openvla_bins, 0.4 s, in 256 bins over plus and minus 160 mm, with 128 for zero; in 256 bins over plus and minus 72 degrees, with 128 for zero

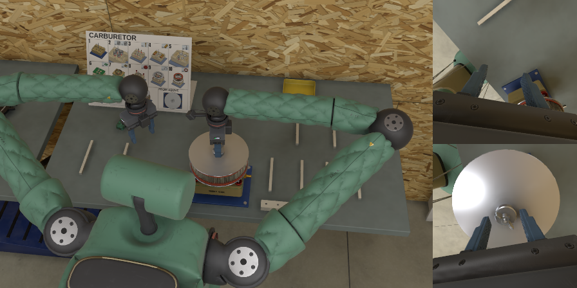R 6 9 1710, 2 65 76, 1 -76 65, 52. L -246 -32 1743, 2 65 76, 79 -48 38, 60. Base. Camera 1512, -2 -65 -76

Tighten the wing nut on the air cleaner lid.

128 128 128 127 101 96 120 128 128 128 128 128 128 139 128 128 128
